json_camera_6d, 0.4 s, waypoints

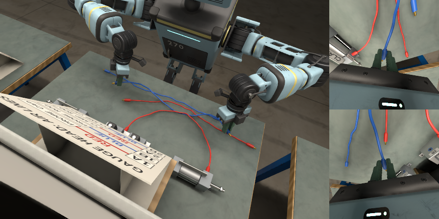R -208 -128 811, -29 60 75, 26 80 -54, 14. L 252 79 715, 0 71 70, 93 -26 27, 14. Base. Camera 739, 8 -56 -82
{"right": {"position": [-0.208, -0.128, 0.811], "rotation": [0.920, -0.038, 0.391, 0.263, 0.800, -0.540], "gripper": 0.014}, "left": {"position": [0.252, 0.079, 0.715], "rotation": [-0.376, -0.649, 0.661, 0.927, -0.260, 0.272], "gripper": 0.014}, "base": [0.000, 0.000, 0.000]}

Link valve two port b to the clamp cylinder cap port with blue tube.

{"right": {"position": [-0.184, -0.039, 0.769], "rotation": [0.713, -0.360, 0.602, 0.655, 0.647, -0.390], "gripper": 0.000}, "left": {"position": [0.133, 0.106, 0.701], "rotation": [0.050, -0.684, 0.728, 0.994, 0.102, 0.028], "gripper": 0.000}, "base": [0.000, 0.000, 0.000]}
